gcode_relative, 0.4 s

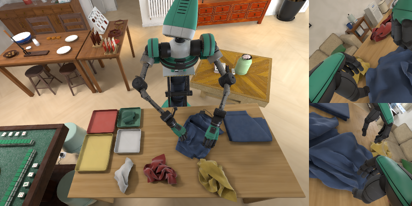R 599 -34 89, 0 1 -100, 53 85 0, 34, tips 15 22 124, 21 71 126, 4 71 126, -13 72 121, -27 74 109. L 670 129 114, 18 -10 -98, -86 47 -21, 40, tips 15 -19 124, 21 -74 125, 4 -74 126, -12 -75 122, -28 -77 109. Base. Camera 1084 -124 1108, -61 -8 -79, -1 100 -9

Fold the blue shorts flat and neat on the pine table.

T1 G91 G1 X1.2 Y0.4 Z-9.5 A-0.3 B0.0 C1.4 S33.7
T2 G91 G1 X0.0 Y0.0 Z0.0 A0.0 B0.0 C0.0 S40.8
